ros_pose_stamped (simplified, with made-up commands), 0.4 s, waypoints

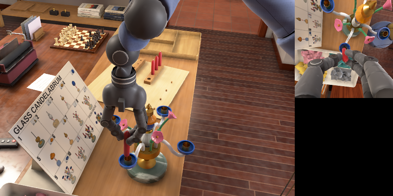R 717 -344 276, -1 0 -100, -84 55 1, 5, tips 0 -15 177, 15 12 178, -15 13 179. Base. Camera 961 223 861, -38 -71 -59, -89 46 3
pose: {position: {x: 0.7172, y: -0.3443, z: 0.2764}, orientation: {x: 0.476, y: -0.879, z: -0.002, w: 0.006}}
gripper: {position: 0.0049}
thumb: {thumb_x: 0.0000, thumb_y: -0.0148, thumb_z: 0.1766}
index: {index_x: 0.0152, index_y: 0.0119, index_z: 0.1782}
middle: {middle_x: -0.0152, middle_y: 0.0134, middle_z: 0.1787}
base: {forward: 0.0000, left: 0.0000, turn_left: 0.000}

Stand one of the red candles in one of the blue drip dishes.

pose: {position: {x: 0.7162, y: -0.3457, z: 0.2664}, orientation: {x: 0.476, y: -0.879, z: -0.026, w: 0.008}}
gripper: {position: 0.0006}
thumb: {thumb_x: 0.0000, thumb_y: -0.0108, thumb_z: 0.1754}
index: {index_x: 0.0152, index_y: 0.0099, index_z: 0.1772}
middle: {middle_x: -0.0152, middle_y: 0.0075, middle_z: 0.1759}
